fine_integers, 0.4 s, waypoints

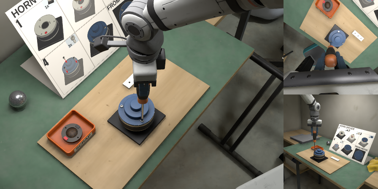R 456 257 247, 0 0 -100, 92 -40 0, 29. Camera 0 494 1014, 48 -24 -84, -45 -89 1
45599,25705,24650,-26236,-17227,-30,2894

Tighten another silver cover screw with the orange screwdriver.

45641,25621,25212,-25686,-18104,38,0
